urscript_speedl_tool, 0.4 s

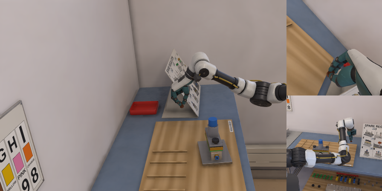R 109 640 1398, 5 99 13, -99 3 12, 2, tips 15 37 124, 24 53 125, 6 56 125, -10 43 56, -22 42 51. Base. Camera 776, -4 39 92, 99 12 0

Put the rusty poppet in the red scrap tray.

speedl(in_tool([0.000, 0.000, 0.000, 0.00, 0.00, 0.00]), a=5)
rq_move(255)
set_thumb([0.000, 0.000, 0.000])
set_index([0.000, 0.000, 0.000])
set_middle([0.000, 0.000, 0.000])
set_ring([0.000, 0.000, 0.000])
set_little([0.000, 0.000, 0.000])
set_base([-0.021, -0.223, 0.306])
